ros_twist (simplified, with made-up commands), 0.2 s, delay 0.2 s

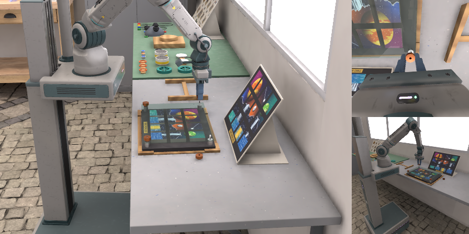R 523 -93 81, 0 0 -100, -19 98 0, 24. Base. Camera 507 -1942 822, -4 91 -41, 100 4 0

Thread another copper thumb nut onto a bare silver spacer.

twist: {linear: {x: 0.000, y: 0.001, z: -0.003}, angular: {x: 0.00, y: 0.00, z: 0.00}}
gripper: {position: 0.014}
cmd_vel: {linear: {x: 0.000, y: 0.000}, angular: {z: 0.00}}
